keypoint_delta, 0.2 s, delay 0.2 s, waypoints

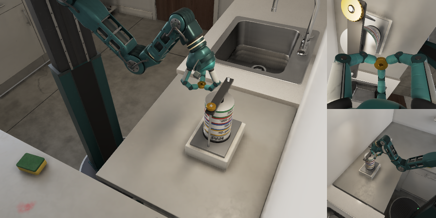R 88 660 759, 4 100 -4, -73 6 68, 24, tips 0 -22 135, 18 10 135, -17 10 135. Base. Camera 932, -5 71 71, 100 7 0

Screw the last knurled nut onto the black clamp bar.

R587475528487502516505498492t500505497i493496496m507496496 B500500500
